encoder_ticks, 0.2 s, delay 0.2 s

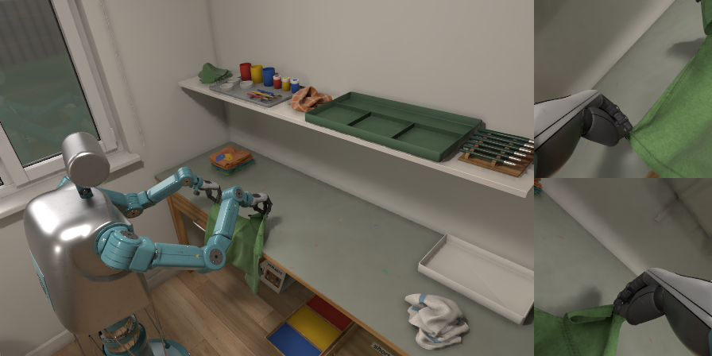R joints 58 12 -37 78 6 -73 38, 688 -147 909, 22 -2 -98, 97 -9 22, 0, tips 16 46 122, 22 55 125, 5 54 124. L joints 48 14 -30 86 15 -77 24, 632 154 860, 6 -1 -100, -99 9 -6, 0, tips 13 -49 121, 21 -51 124, 3 -55 123. Torso joints 274. Base. Camera -101 -1161 1875, 54 66 -52, 74 -67 -9
2705,2187,1628,2938,2121,1218,2486,0,16,46,122,22,55,125,5,54,124,2596,2209,1710,3025,2220,1177,2319,0,13,-49,121,21,-51,124,3,-55,123,274,0,0,2048

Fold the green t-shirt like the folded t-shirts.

2763,2119,1610,2671,2076,1437,2500,0,21,78,102,19,29,112,5,44,118,2653,2183,1713,2879,2224,1264,2286,0,20,-78,102,19,-31,112,5,-44,118,274,0,0,2048
